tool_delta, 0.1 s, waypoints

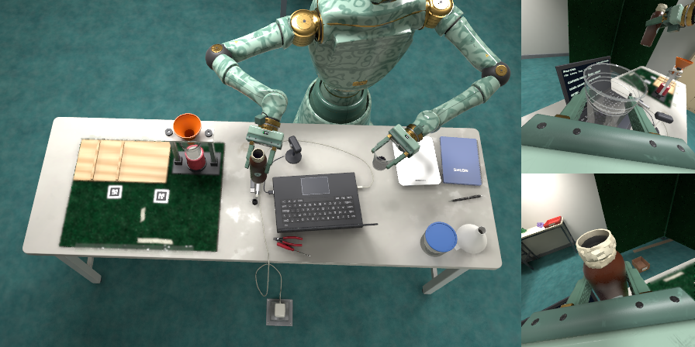R -12 1383 667, -26 34 -90, -96 1 28, 53. L 419 1530 774, -80 20 -57, -58 0 81, 66. Base. Camera 1801, 0 91 42, 100 0 0

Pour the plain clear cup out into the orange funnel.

R500500500500500500491 L556515556485500503498 B500500500
